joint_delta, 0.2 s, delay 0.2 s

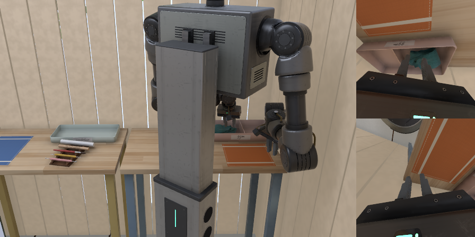R joints -7 16 -38 117 14 -94 45, 329 -156 880, 18 0 -98, 31 95 6, 23. L joints 13 17 -53 106 -2 -92 73, 432 115 898, 37 10 -92, -29 96 -2, 30. Torso joints 934. Base. Camera -948 -600 1600, 73 55 -40, 60 -80 0

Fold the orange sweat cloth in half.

R488476510490542479568500 L390468537575362435309494 B500500500
